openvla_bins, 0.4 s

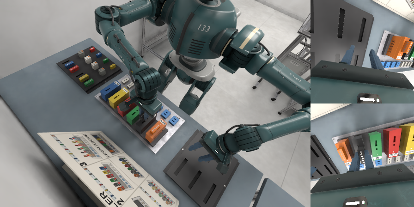R -44 44 639, -11 53 84, -74 -61 29, 15. L 161 194 620, -52 44 73, -66 -75 -1, 46. Base. Camera 668, 11 -53 -84

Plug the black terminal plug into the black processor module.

131 136 134 128 128 128 0 128 128 128 128 128 128 106 128 128 128
